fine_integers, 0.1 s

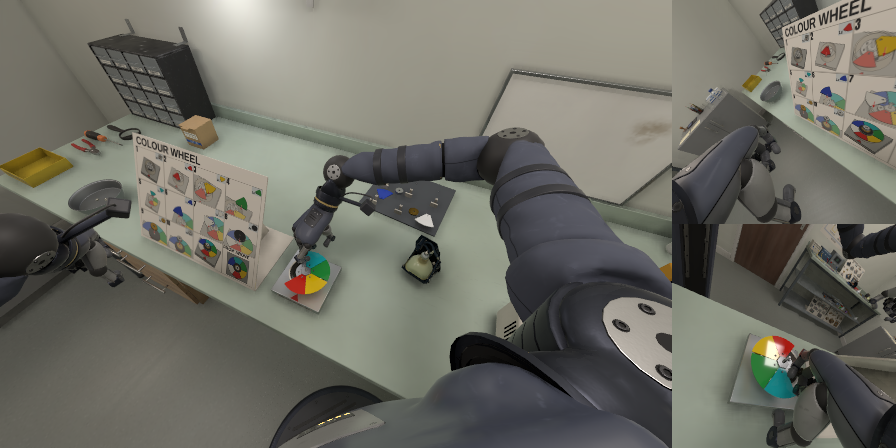R 466 -132 59, -2 -3 -100, -35 94 -2, 30, tips 17 15 107, 16 78 107, 6 43 73, -10 41 63, -21 39 58. L 520 259 179, 0 0 -100, -94 -34 0, 30, tips 16 -16 107, 16 -78 107, 6 -43 74, -10 -40 66, -21 -39 60. Head -24 50. Camera 121 -31 603, 59 -26 -77, -41 -91 0
46615,-13169,5930,5602,-30709,387,3029,1654,1532,10709,1611,7801,10730,624,4322,7324,-994,4140,6330,-2112,3904,5790,51962,25910,17925,25725,-18029,-18,2994,1626,-1599,10689,1583,-7847,10746,601,-4338,7392,-959,-4014,6594,-2128,-3928,5975,-4198,8716

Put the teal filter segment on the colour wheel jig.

47160,-13636,5835,5636,-30972,1092,3005,1644,1512,10688,1602,7873,10767,624,4393,7405,-995,4158,6469,-2122,3924,5932,51961,25892,17927,25735,-18016,-19,3047,1619,-1590,10686,1535,-7842,10744,603,-4359,7384,-961,-4022,6589,-2112,-3853,5914,-4192,8718
